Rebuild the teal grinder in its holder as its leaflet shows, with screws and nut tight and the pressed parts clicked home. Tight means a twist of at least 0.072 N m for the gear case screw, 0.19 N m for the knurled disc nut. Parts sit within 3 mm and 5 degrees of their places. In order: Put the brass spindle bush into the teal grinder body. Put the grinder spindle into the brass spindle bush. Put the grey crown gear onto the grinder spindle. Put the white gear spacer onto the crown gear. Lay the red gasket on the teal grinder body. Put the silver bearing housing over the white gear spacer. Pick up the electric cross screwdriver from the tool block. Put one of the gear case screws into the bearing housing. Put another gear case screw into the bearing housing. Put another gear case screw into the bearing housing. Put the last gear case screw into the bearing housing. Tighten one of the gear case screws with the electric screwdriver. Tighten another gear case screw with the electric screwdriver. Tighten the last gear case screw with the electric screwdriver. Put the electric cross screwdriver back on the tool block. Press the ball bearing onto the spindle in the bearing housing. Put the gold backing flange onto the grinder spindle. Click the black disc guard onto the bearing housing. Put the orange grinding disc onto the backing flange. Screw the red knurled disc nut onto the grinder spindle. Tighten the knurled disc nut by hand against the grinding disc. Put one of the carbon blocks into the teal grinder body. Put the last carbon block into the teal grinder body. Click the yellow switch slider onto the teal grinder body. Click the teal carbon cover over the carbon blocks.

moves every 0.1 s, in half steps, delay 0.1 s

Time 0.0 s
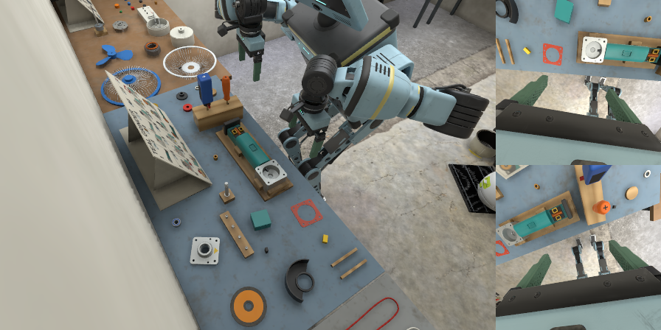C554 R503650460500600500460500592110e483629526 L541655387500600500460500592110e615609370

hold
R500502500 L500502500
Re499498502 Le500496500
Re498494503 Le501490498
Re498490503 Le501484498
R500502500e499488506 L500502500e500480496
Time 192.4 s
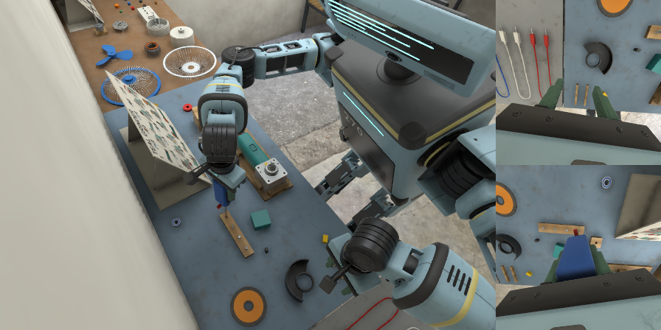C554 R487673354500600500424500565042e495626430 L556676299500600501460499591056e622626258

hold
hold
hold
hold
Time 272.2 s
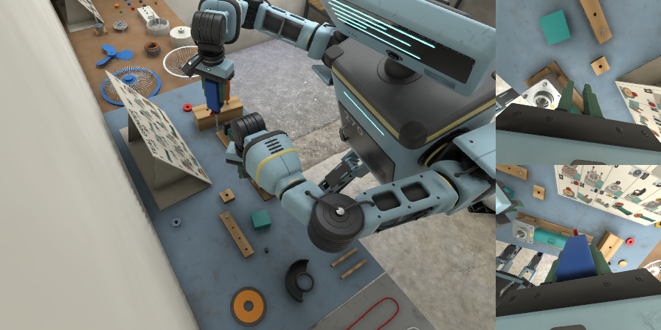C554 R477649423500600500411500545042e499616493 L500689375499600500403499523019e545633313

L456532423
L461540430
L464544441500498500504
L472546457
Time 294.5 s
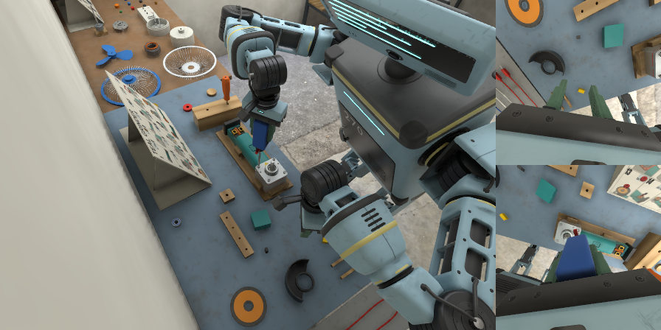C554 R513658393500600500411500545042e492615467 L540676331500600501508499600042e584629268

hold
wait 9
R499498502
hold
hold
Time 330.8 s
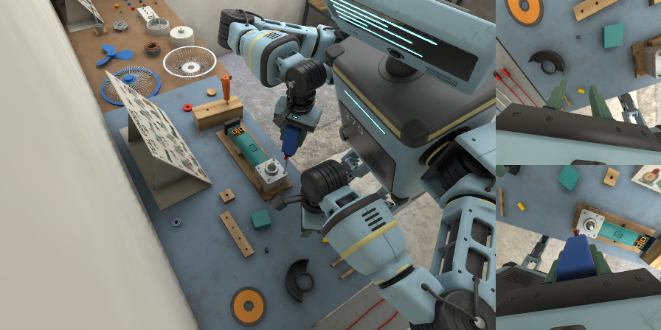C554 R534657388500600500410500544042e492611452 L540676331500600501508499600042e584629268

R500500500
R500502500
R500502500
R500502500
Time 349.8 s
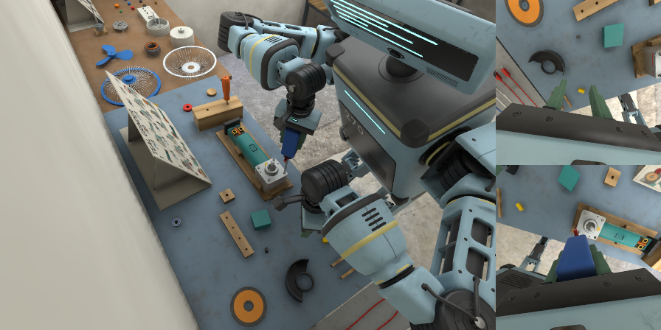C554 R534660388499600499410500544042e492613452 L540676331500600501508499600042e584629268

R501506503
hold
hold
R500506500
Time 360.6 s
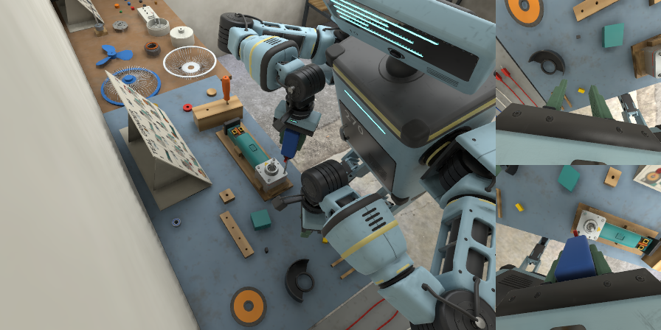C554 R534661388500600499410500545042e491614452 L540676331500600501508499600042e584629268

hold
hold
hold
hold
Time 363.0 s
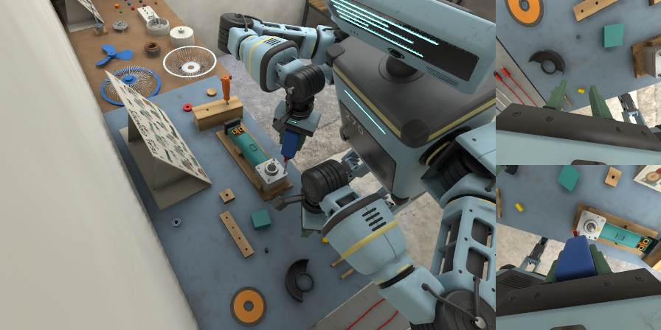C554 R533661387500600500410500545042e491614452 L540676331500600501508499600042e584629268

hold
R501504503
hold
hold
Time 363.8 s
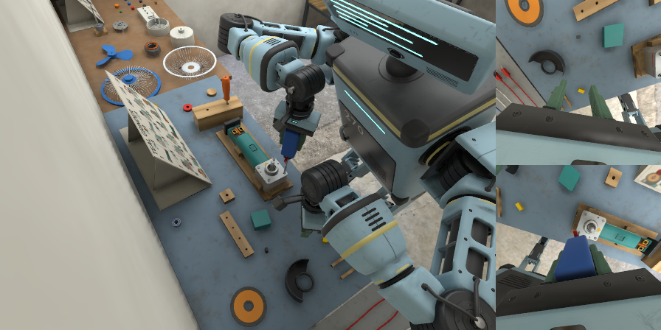C554 R534661387500600499410500544042e491614452 L540676331500600501508499600042e584629268

hold
R498504499
hold
R498504499
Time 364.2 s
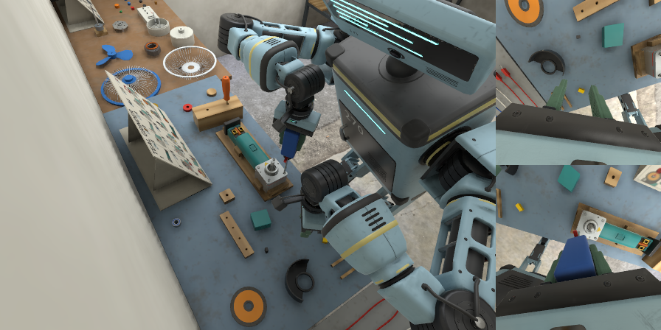C554 R533661387500600499410500544042e491614452 L540676331500600501508499600042e584629268

hold
hold
hold
hold
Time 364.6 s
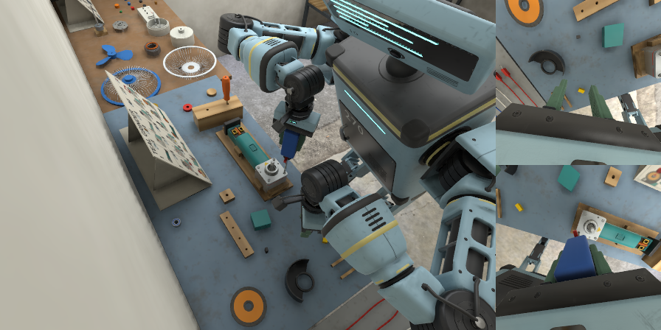C554 R533661387500600500410500544042e491614452 L540676331500600501508499600042e584629268

hold
R501506503
hold
hold
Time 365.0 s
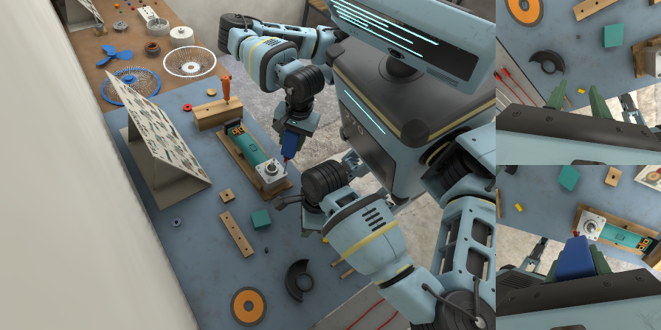C554 R533661387500600500411500545042e491614452 L540676331500600501508499600042e584629268

hold
hold
hold
hold
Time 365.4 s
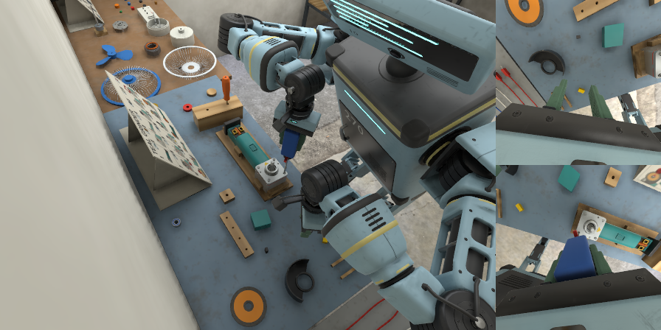C554 R533661387500600499411500545042e491614452 L540676331500600501508499600042e584629268

hold
hold
hold
hold
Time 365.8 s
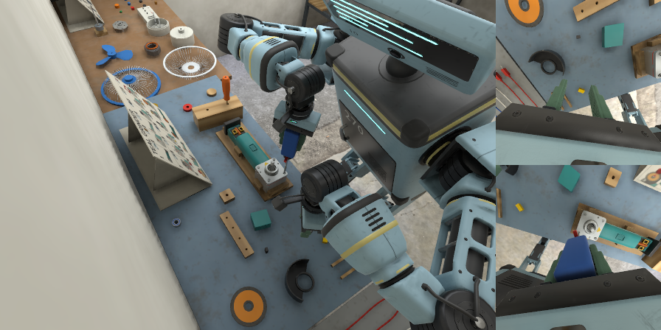C554 R533661387500600499410500545042e491614452 L540676331500600501508499600042e584629268

hold
hold
hold
hold
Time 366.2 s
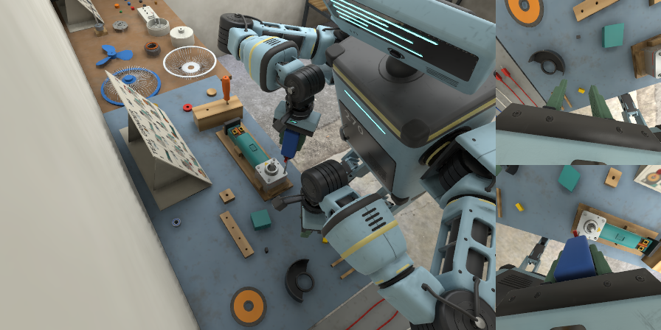C554 R533661387500600499410500544042e491614452 L540676331500600501508499600042e584629268

hold
hold
hold
hold
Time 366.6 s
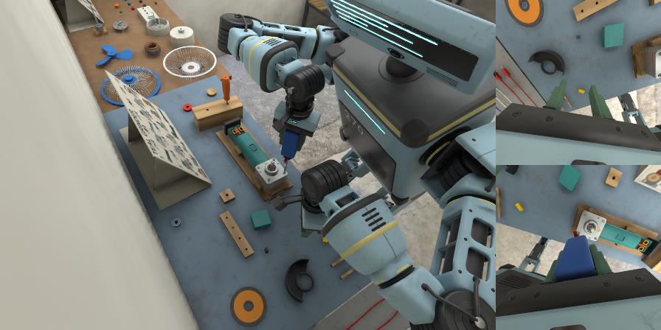C554 R533661387500600499410500544043e491614452 L540676331500600501508499600042e584629268

hold
R500504500
R499504497
hold
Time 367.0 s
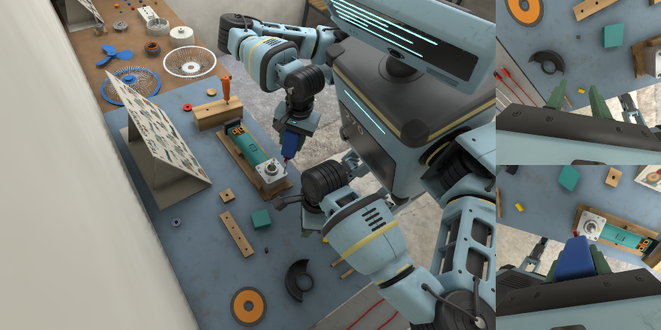C554 R533661387500600499410500544042e491614452 L540676331500600501508499600042e584629268

hold
R500504500
hold
hold
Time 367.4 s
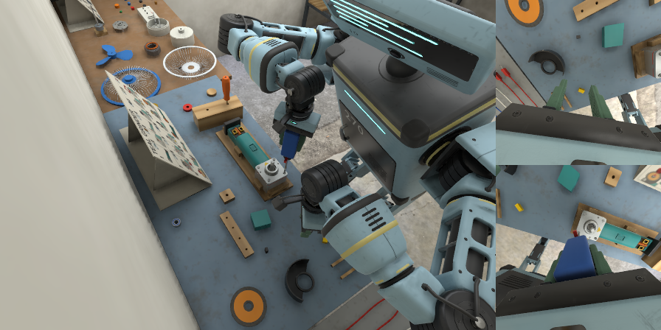C554 R533661387500600500410500545042e491614451 L540676331500600501508499600042e584629268

R499504502
hold
R501506503
hold
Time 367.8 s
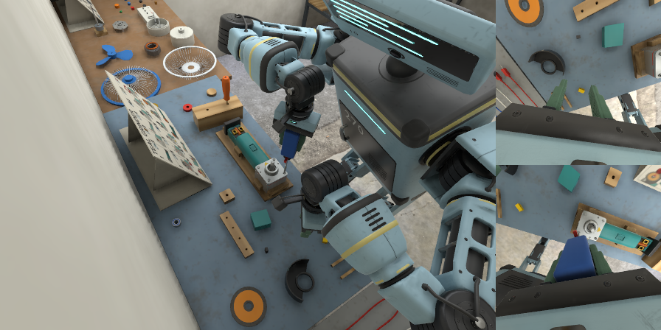C554 R533661387500600500410500545042e491614451 L540676331500600501508499600042e584628268

R501504503
R499502497
hold
R499506497
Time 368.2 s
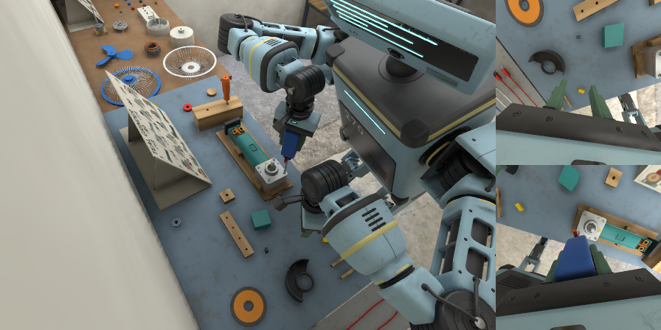C554 R534661387500600499410500544042e491614451 L540676331500600501508499600042e584629268

hold
R500502500
hold
R498504499
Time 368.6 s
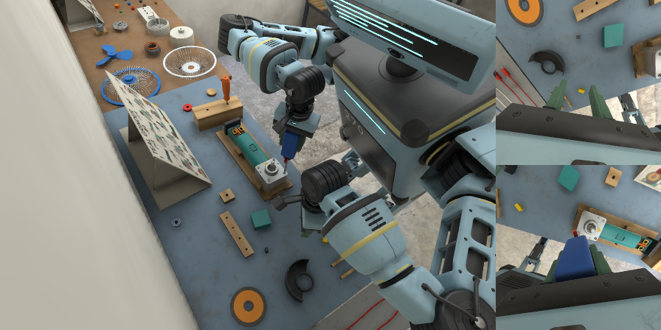C554 R533661387500600500410500544042e492614451 L540676331500600501508499600042e584629268

hold
R499506502
hold
R501504503
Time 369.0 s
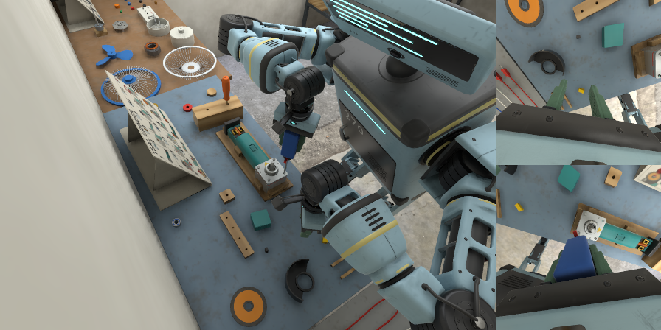C554 R533661387500600500410500544043e491614451 L540676331500600501508499600042e584629268

hold
hold
R499504502
hold
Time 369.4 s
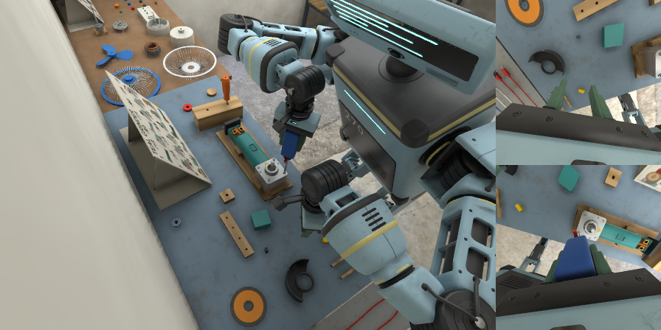C554 R533661387500600500410500544043e491614451 L540676331500600501508499600042e584629268

hold
R499506502
hold
hold
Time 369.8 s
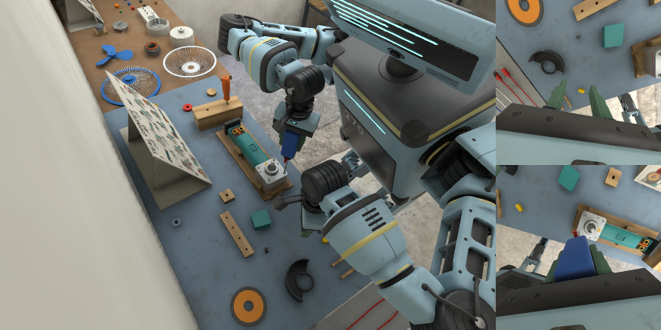C554 R533661387500600499410500545043e491614452 L540676331500600501508499600042e584629268

hold
hold
hold
hold
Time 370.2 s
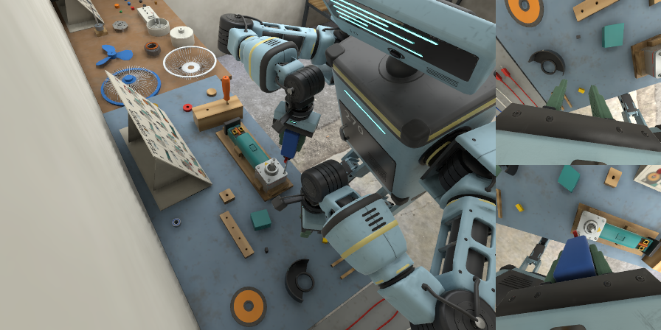C554 R533661387500600499411500545043e491614452 L540676331500600501508499600042e584629268

hold
hold
hold
hold
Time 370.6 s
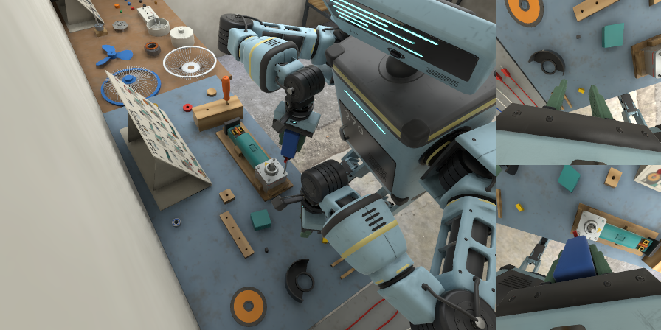C554 R533661387500600499410500545043e491614452 L540676331500600501508499600042e584629268

R500504500
R502504501
R501504503
R500506504
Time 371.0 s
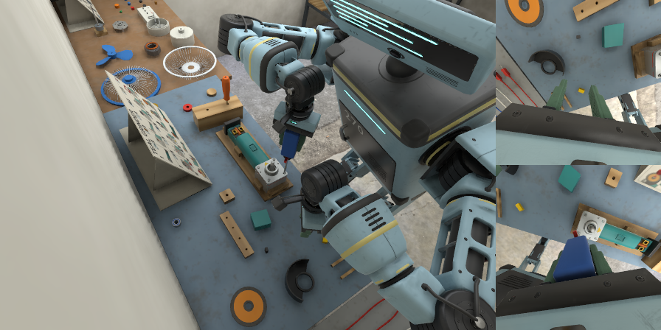C554 R533661387500600500410500544043e491614451 L540676331500600501508499600042e584629268

hold
R498504499
R497504496
hold
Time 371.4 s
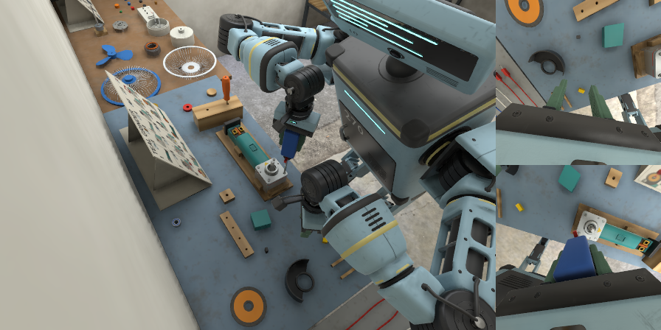C554 R533661387500600499410500544043e491614452 L540676331500600501508499600042e584629268

hold
hold
hold
hold
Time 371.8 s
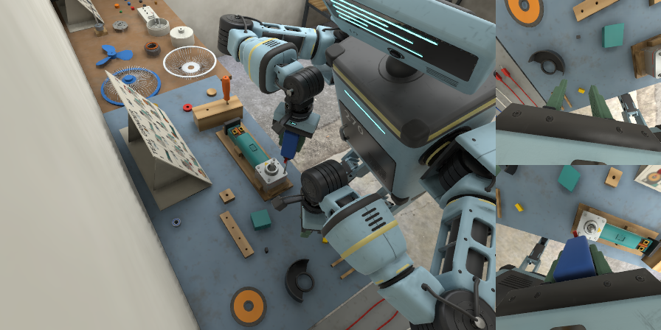C554 R533661387500600500410500544043e491614451 L540676331500600501508499600042e584629268

R499504502
hold
R499504502
hold
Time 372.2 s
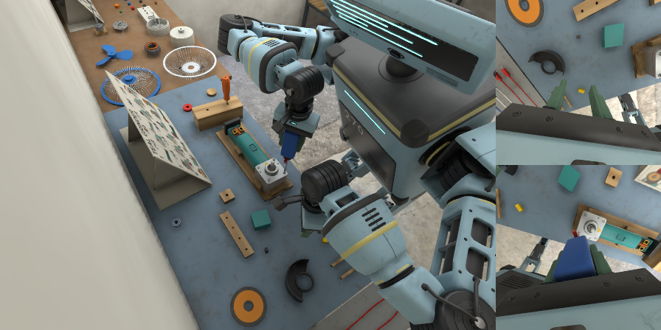C554 R533661387500600500410500545043e491614451 L540676331500600501508499600042e584629268

hold
hold
hold
R502504501
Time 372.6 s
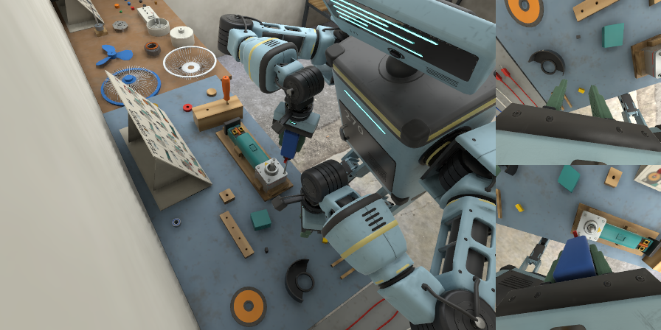C554 R533661387500600500410500545043e491614451 L540676331500600501508499600042e584629268

hold
R501506503
hold
R500504504
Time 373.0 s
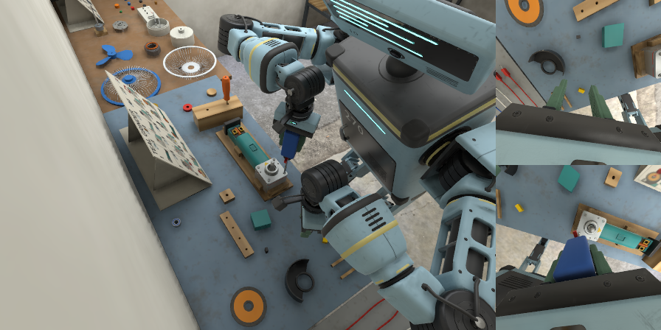C554 R533661387500600499411500545043e491614451 L540676331500600501508499600042e584629268

hold
hold
R498506499
hold
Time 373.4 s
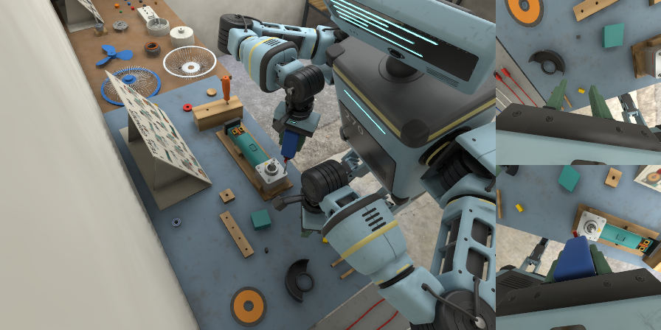C554 R533662387500600499411500545043e491614452 L540676331500600501508499600042e584629268

R499504502
hold
R501506503
hold
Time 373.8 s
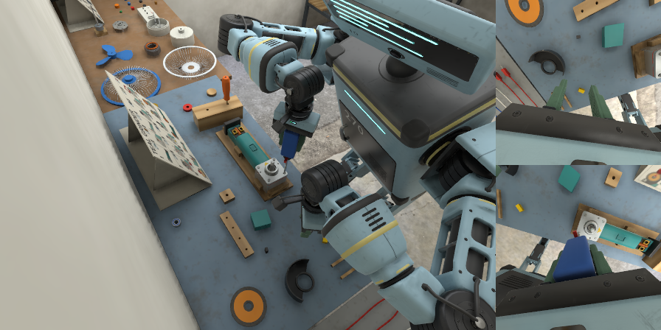C554 R533661387500600499410500545043e491614452 L540676331500600501508499600042e584629268

R500504500
hold
hold
R501504503
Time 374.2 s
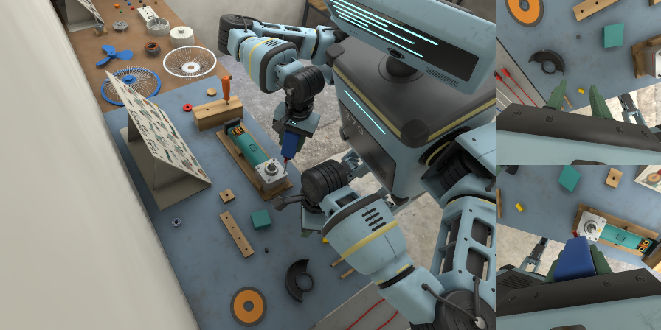C554 R533661387500600500410500544043e491614451 L540676331500600501508499600042e584629268

R500506504
R498504499
R497502496
R497504496
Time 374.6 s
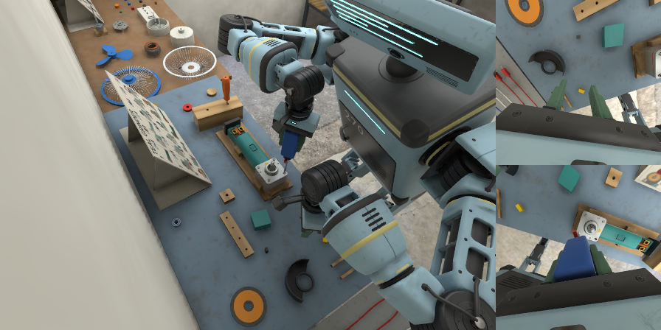C554 R533662387500600499410500544043e491615452 L540676331500600501508499600042e584629268

hold
hold
R499504502
hold
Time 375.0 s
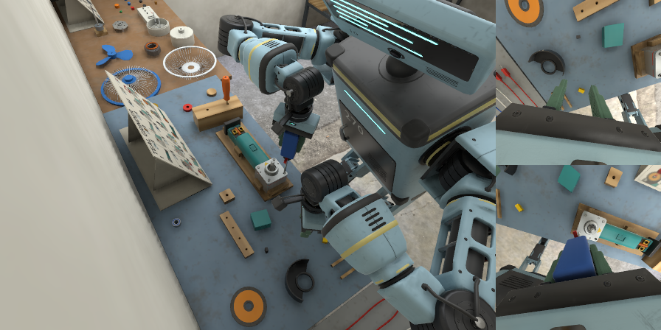C554 R533662387500600500410500544043e491615451 L540676331500600501508499600042e584629268

R499506502
R499506502
R501504503
hold
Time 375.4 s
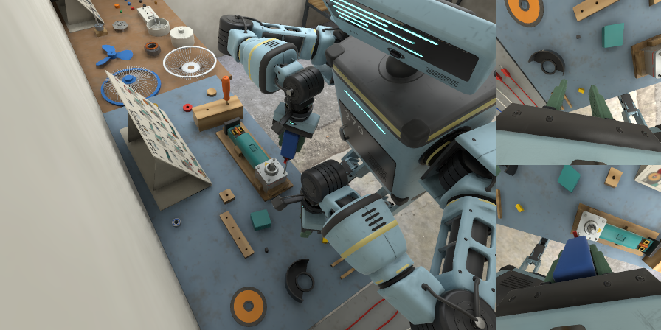C554 R533662387500600500410500545043e491615451 L540676331500600501508499600042e584629268

R500504504
R498506503
R499504502502500501500
R500502500
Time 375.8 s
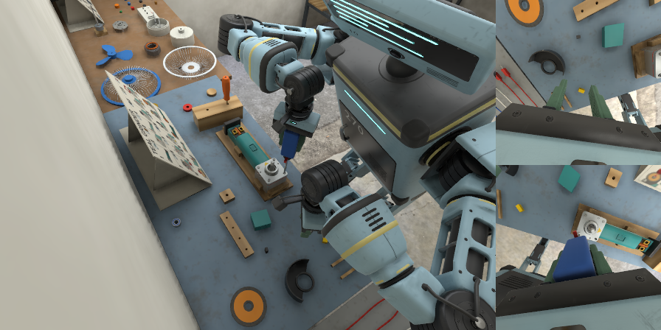C554 R533662387500600499411500545043e491615452 L540676331500600501508499600042e584629268

R502504501
hold
hold
R498506503
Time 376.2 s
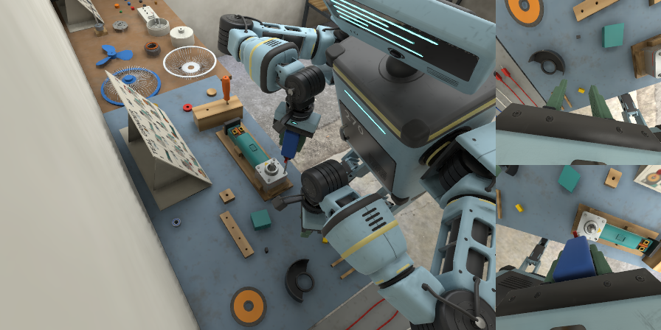C554 R533661387499600499410500544043e491614451 L540676331500600501508499600042e584628268

hold
hold
R500506500
hold
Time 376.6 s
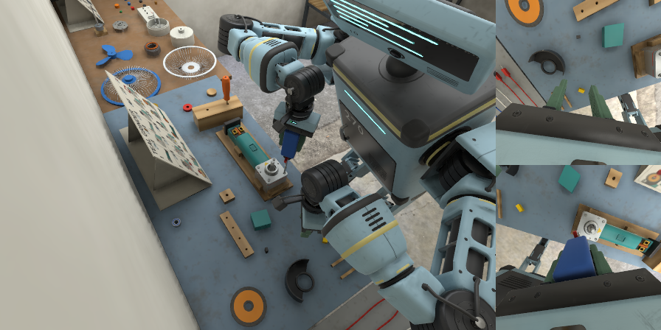C554 R533661387499600499410500544043e491615452 L540676331500600501508499600042e584628268

R502504501
R501504503
hold
R500506504
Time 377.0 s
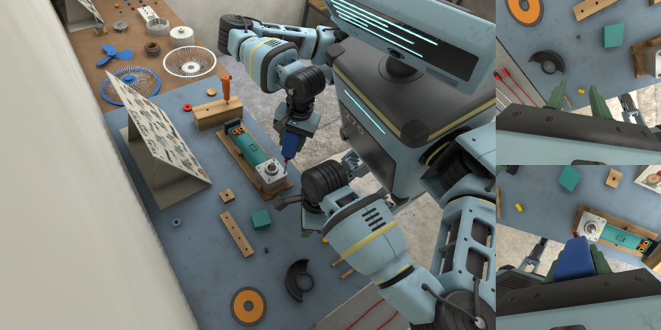C554 R534662387499600499410500544043e491614451 L540676331500600501508499600042e584629268

R500504504
R498504499
R497504496
hold
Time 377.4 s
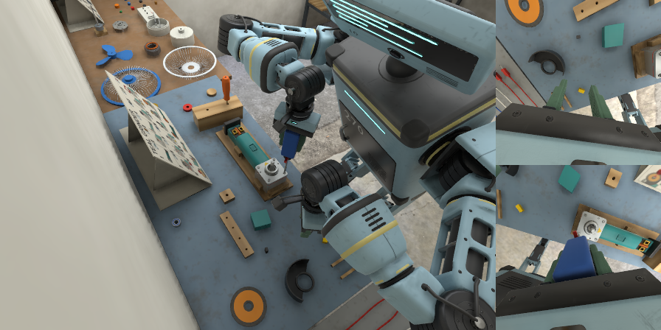C554 R533662387499600499410500544043e491615452 L540676331500600501508499600042e584629268

hold
R498504499
hold
R500504500
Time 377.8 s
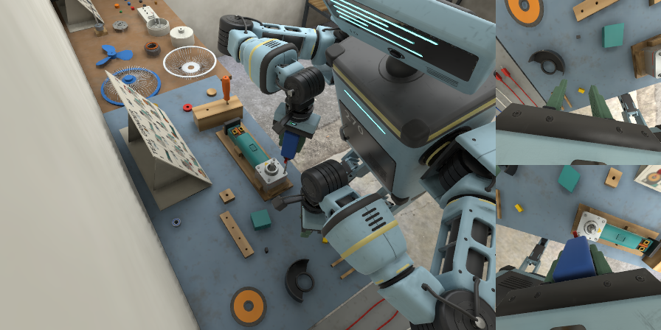C554 R533662387500600500410500544043e491615451 L540676331500600501508499600042e584629268

R499506502
R500498500500498500500
hold
hold
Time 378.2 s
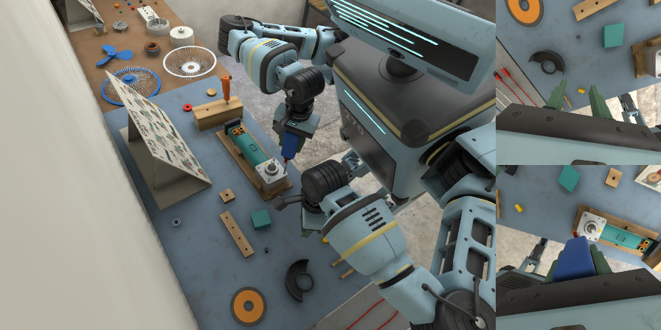C554 R533662387500600500410500544043e491615451 L540676331500600501508499600042e584629268

hold
hold
R500498500
hold
R500496500
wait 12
R502498501
R502500501
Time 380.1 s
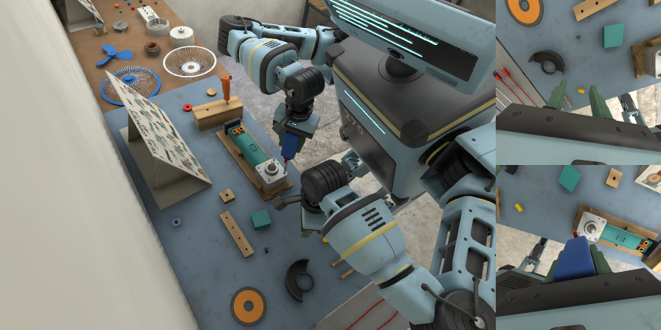C554 R533662387500600500410500544043e491615451 L540676331500600501508499600042e584629268

R500502500
R500504500
R500506500
hold
R500508500
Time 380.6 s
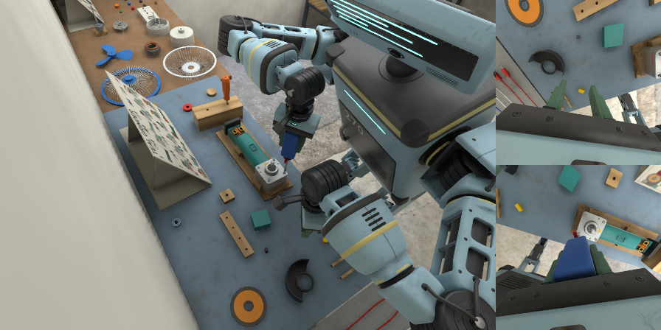C554 R533662387499600500410500544043e491615451 L540676331500600501508499600042e584628268

hold
hold
hold
hold
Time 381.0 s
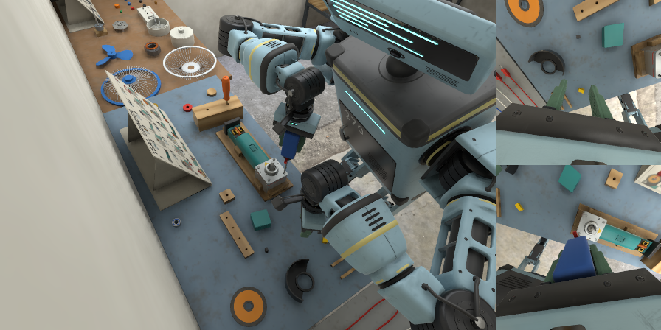C554 R533662386499600500410499543043e491615450 L540676331500600501508499600042e584629268

hold
R502504501
R502498501
R502494501
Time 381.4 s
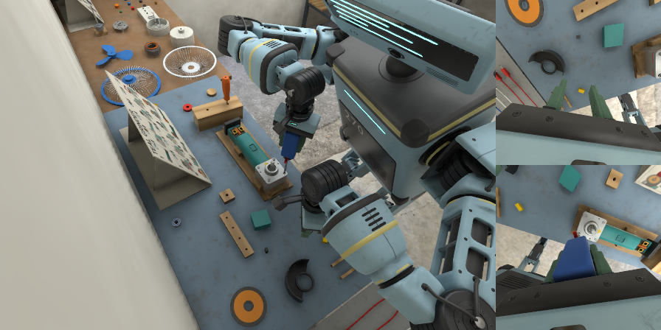C554 R533662386499600500410499543043e491615450 L540676331500600501508499600042e584629268

R502488501
R500484500
R500484500
R500486500
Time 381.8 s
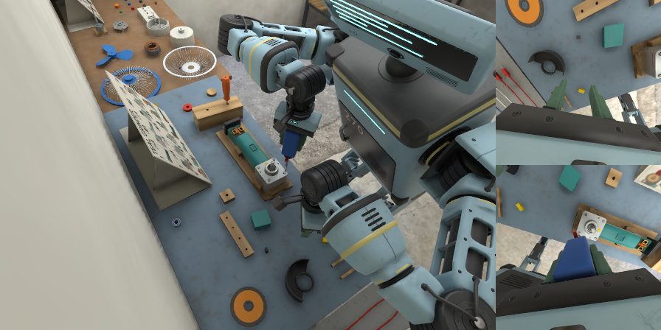C554 R534660387500600500410500544043e492614450 L540676331500600501508499600042e584629268

R500486500
R500488500
R501490498
hold
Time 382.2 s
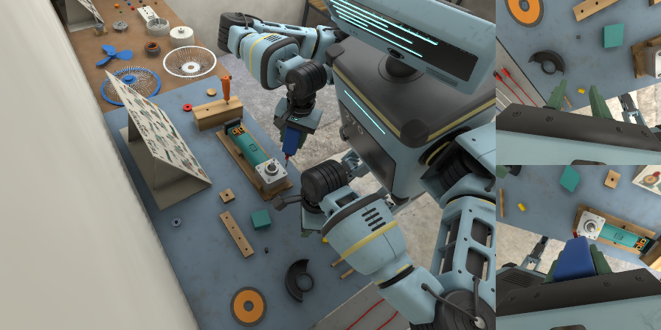C554 R534657387500600500410500544043e492612451 L540676331500600501508499600042e584628268

hold
hold
R496498503
R497496510497500501500
R493492517
